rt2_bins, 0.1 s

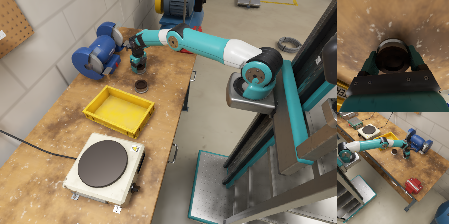R 829 -366 906, 9 -4 -100, -41 -91 0, 69. Camera 416 463 1644, 16 -58 -80, -97 -25 -1

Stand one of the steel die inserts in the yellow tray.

0 128 128 129 128 128 128 94
